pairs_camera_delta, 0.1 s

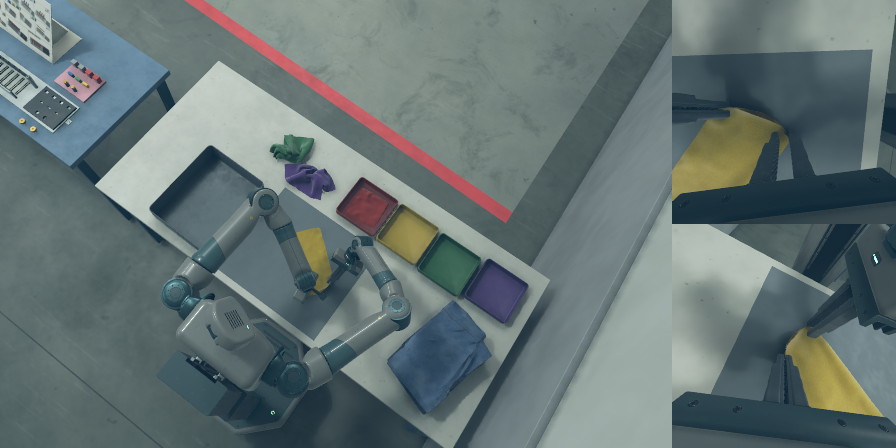R -22 243 2202, -49 62 61, -83 -54 -13, 2. L -125 293 2190, -3 31 95, -48 83 -29, 18. Base. Camera 2976, 5 -34 -94

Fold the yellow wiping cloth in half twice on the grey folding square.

R: position x=+0 y=+0 z=+0 grip=+2 | L: position x=+0 y=+0 z=+4 rotation rx=+0.0 ry=-0.1 rz=+0.0 grip=-3 | base forward=+0 left=+0 turn_left=+0.0
